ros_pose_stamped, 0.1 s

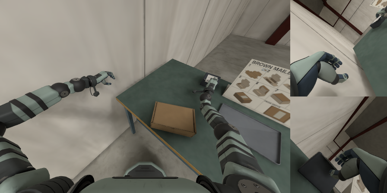R 719 -525 940, 68 -51 -52, 42 -31 85, 27, tips 13 19 104, 18 59 105, 3 59 105, -11 60 102. L 621 223 1044, 45 -33 -83, -67 48 -56, 30, tips 13 -18 104, 17 -61 106, 3 -61 105, -10 -61 102. Base. Head 0 50. Camera 132 0 1469, 64 0 -77, 0 -100 0
right_pose: {position: {x: 0.7194, y: -0.5246, z: 0.9402}, orientation: {x: 0.779, y: 0.392, z: 0.216, w: 0.438}}
right_gripper: {position: 0.0275}
right_thumb: {thumb_x: 0.0127, thumb_y: 0.0191, thumb_z: 0.1044}
right_index: {index_x: 0.0178, index_y: 0.0594, index_z: 0.1051}
right_middle: {middle_x: 0.0034, middle_y: 0.0590, middle_z: 0.1052}
right_ring: {ring_x: -0.0105, ring_y: 0.0600, ring_z: 0.1021}
left_pose: {position: {x: 0.6208, y: 0.2228, z: 1.0443}, orientation: {x: -0.437, y: 0.850, z: -0.263, w: 0.132}}
left_gripper: {position: 0.0301}
left_thumb: {thumb_x: 0.0125, thumb_y: -0.0181, thumb_z: 0.1044}
left_index: {index_x: 0.0174, index_y: -0.0607, index_z: 0.1058}
left_middle: {middle_x: 0.0033, middle_y: -0.0610, middle_z: 0.1050}
left_ring: {ring_x: -0.0104, ring_y: -0.0615, ring_z: 0.1024}
base: {forward: 0.0000, left: 0.0000, turn_left: 0.000}
head: {pan: 0.002, tilt: 0.873}

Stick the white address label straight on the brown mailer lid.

right_pose: {position: {x: 0.7196, y: -0.5245, z: 0.9399}, orientation: {x: 0.780, y: 0.392, z: 0.216, w: 0.438}}
right_gripper: {position: 0.0185}
right_thumb: {thumb_x: 0.0127, thumb_y: 0.0239, thumb_z: 0.1044}
right_index: {index_x: 0.0178, index_y: 0.0555, index_z: 0.1051}
right_middle: {middle_x: 0.0034, middle_y: 0.0543, middle_z: 0.1052}
right_ring: {ring_x: -0.0105, ring_y: 0.0553, ring_z: 0.1021}
left_pose: {position: {x: 0.6210, y: 0.2230, z: 1.0441}, orientation: {x: -0.437, y: 0.850, z: -0.263, w: 0.132}}
left_thumb: {thumb_x: 0.0123, thumb_y: -0.0184, thumb_z: 0.1047}
left_index: {index_x: 0.0174, index_y: -0.0606, index_z: 0.1059}
left_middle: {middle_x: 0.0032, middle_y: -0.0602, middle_z: 0.1045}
left_ring: {ring_x: -0.0104, ring_y: -0.0616, ring_z: 0.1023}
head: {pan: 0.000, tilt: 0.872}
